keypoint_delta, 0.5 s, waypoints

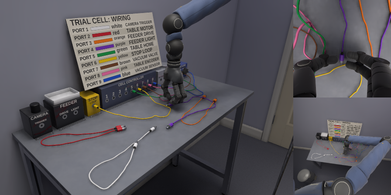R 125 480 1017, 1 100 1, 49 1 -87, 20, tips 0 -22 159, 15 20 160, -15 21 160. Camera 505, 0 41 91, 100 0 0

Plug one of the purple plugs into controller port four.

R501521501501500496497501503t500501500i500500500m500501499
